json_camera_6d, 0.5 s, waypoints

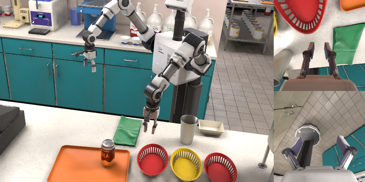R -311 -145 2052, -6 88 47, -59 -41 69, 96. L 65 198 1586, -7 88 47, -95 -20 25, 30. Camera 1904, 6 -88 -47
{"right": {"position": [-0.311, -0.145, 2.052], "rotation": [-0.803, 0.239, -0.546, -0.593, -0.409, 0.693], "gripper": 0.096}, "left": {"position": [0.065, 0.198, 1.586], "rotation": [-0.317, 0.427, -0.847, -0.946, -0.204, 0.251], "gripper": 0.030}}

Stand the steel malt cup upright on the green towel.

{"right": {"position": [-0.311, -0.145, 2.052], "rotation": [-0.803, 0.238, -0.546, -0.593, -0.409, 0.693], "gripper": 0.096}, "left": {"position": [0.181, 0.118, 1.598], "rotation": [-0.375, 0.416, -0.828, -0.927, -0.164, 0.338], "gripper": 0.045}}
